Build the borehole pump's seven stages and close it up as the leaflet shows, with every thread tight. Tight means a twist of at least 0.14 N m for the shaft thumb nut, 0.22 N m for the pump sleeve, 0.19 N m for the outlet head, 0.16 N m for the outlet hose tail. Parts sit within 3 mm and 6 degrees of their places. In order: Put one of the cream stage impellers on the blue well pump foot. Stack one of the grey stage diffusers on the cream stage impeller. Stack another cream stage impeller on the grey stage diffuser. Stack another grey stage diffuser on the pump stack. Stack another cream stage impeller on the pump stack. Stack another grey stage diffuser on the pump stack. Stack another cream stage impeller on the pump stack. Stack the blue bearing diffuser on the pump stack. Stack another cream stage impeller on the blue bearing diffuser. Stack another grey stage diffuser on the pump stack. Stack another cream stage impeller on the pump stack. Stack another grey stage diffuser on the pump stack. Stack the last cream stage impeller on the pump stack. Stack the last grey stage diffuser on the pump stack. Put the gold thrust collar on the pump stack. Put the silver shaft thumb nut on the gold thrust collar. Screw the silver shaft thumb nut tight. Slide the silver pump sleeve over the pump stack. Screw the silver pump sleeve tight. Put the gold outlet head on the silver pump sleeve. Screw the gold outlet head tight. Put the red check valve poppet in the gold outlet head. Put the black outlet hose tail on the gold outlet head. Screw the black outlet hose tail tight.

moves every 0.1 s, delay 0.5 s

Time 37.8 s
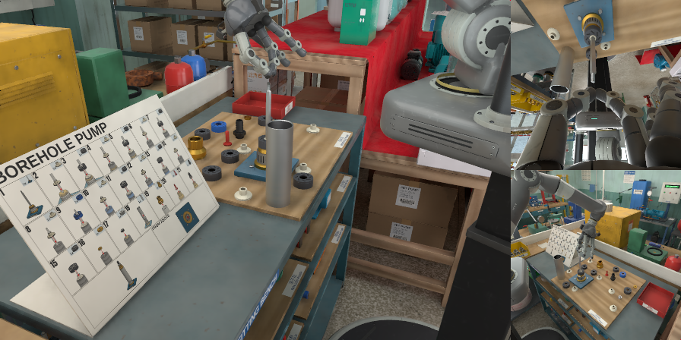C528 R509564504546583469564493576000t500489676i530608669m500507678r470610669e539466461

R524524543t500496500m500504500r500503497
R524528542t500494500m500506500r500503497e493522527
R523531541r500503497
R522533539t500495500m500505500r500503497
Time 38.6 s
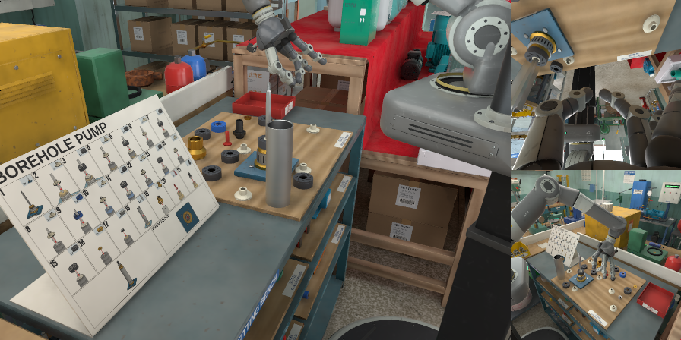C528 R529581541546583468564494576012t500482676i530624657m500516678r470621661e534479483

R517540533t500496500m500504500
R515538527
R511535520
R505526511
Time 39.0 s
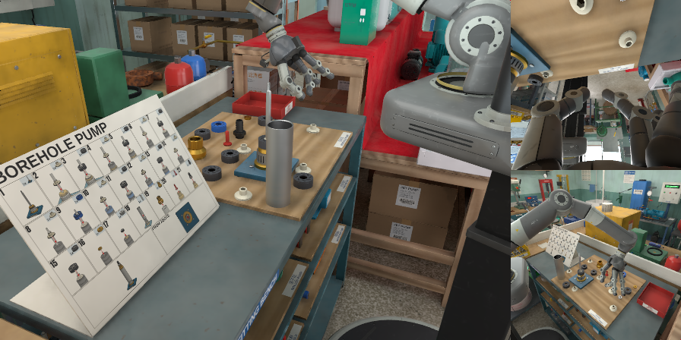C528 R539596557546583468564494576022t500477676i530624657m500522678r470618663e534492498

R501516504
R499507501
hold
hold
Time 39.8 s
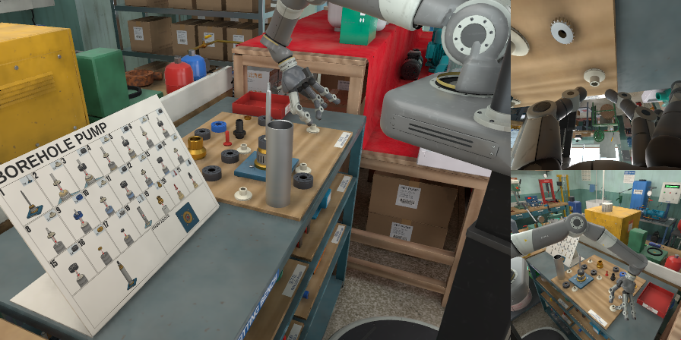C528 R549622575546583468564493576032t500471676i530624657m500527678r470619662e538514515

R499513500
R499509500
R500505499
R500502500
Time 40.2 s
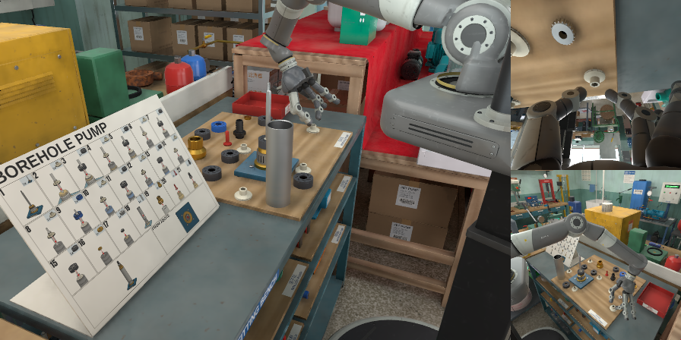C528 R548622575546583469564493576032t500471676i530624657m500527678r470619662e538514515

hold
R500500500
hold
hold
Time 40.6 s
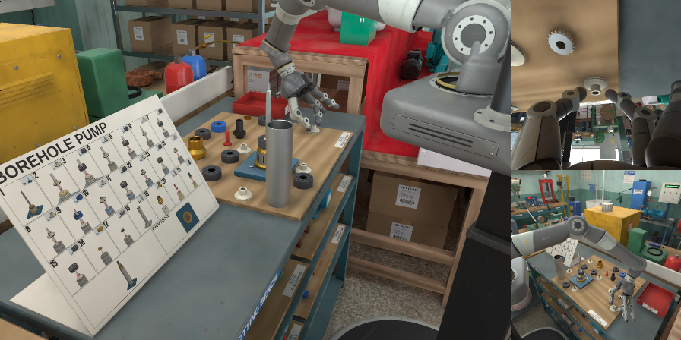C528 R548627574546583469564493576032t500471676i530624657m500527678r470619662e537517515

hold
Rt500505500m500495500
R500500500500499500500
Rt500505500m500495500
Rt500505500m500495500
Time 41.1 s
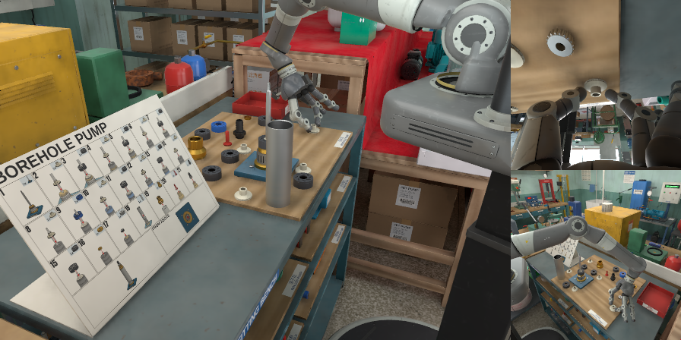C528 R548627574546583469564493576032t500471676i530624657m500527678r470619662e537517515

Rt500505500m500495500
Rt500505500m500495500
Rt500501499m500498499
Rt500503498i500498502m500494497r500504496
Rt500504498i500493506m500492497r500501499
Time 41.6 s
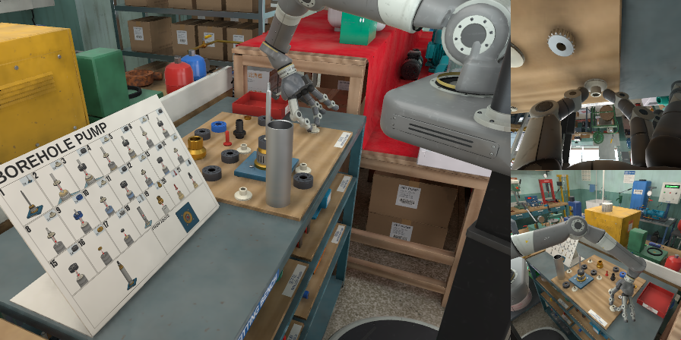C528 R548627574546583469564493577023t500476676i530624657m500522678r470619662e537517515

Rr500499500
R500500500i500492506r500499500
R500499500i500492506
R500497500t500505499i500492506m500493498r500502498
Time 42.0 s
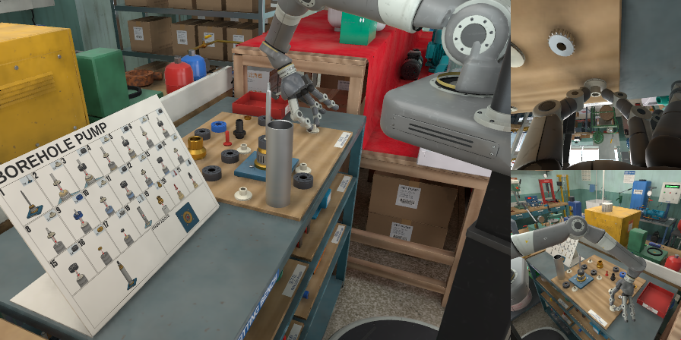C528 R548627574546583469563493577018t500479676i530624657m500520679r470619662e537517515

R500496500t500506498i500492505m500492497r500502498
R500496500t500505499i500492505m500494498r500501499
R500497500t500503499m500497499
Rr500505497
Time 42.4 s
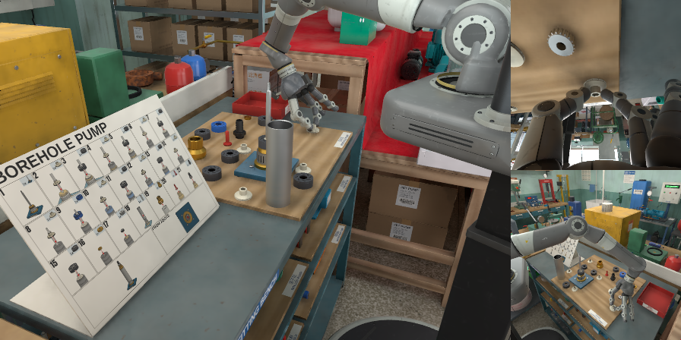C528 R548627574546583469563493577017t500479675i530617663m500519678r470613666e537517515

Ri500500499
Ri500502499m500496499r500507495
hold
hold
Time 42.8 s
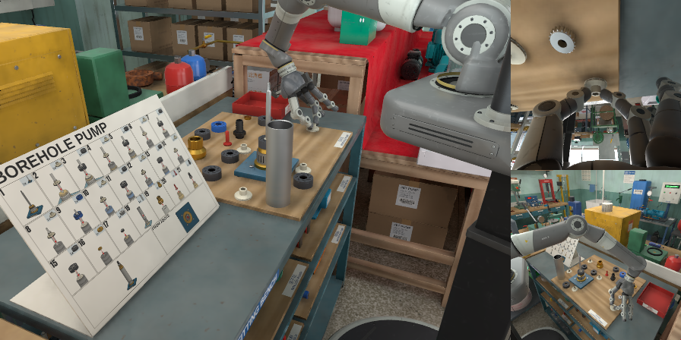C528 R548626574546583469563493577014t500480675i530607670m500517677r470608670e537516515

R500491498
R498480496t500502500i500501499m500498500r500503497
R493468488500503500500i500502498r500504497
R489461478500505500500i500503498m500497499
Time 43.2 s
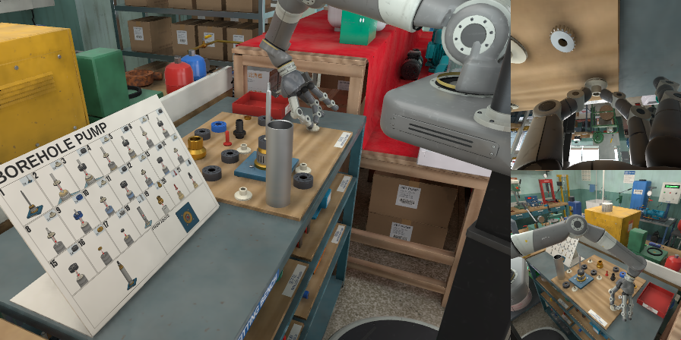C528 R548625574546583469563493577013t500480675i530605671m500517677r470611668e537516515

R485458472500506500500m500496499
R482459469500508500500t500503499m500495498
R481461469499509499500t500504499i500498501m500494498r500500499e496473475
R481462468499508499500i500496502m500493498r500499501
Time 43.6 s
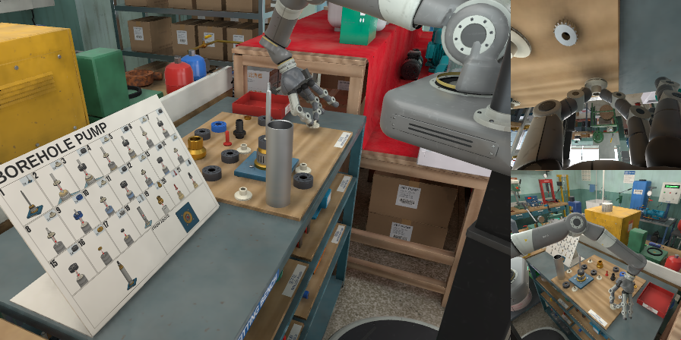C528 R548621574546583469563493577013t500481675i530607670m500517677r470612667e537512513

R481463467499508500500t500505498i500494503r500498501
R482464466499509500500t500506498i500494504m500492497r500499500
R482465465498509499500i500494504r500499500
R480467463498508499500i500494503r500501499
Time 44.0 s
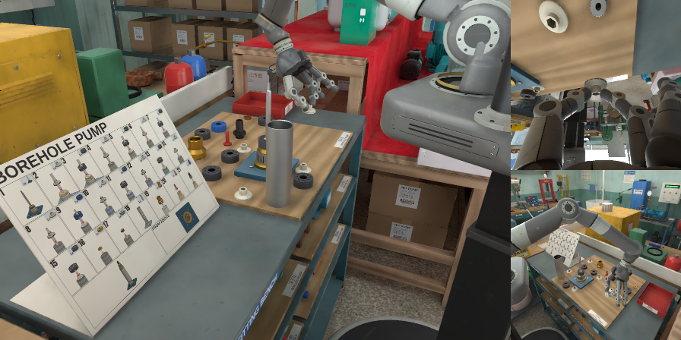C528 R541604562542584466570493571014t500480676i530610668m500517678r470615665e535496504

R479469462499508499500
R479471460499508499500
R479474459499508500500
R478477459499508500500
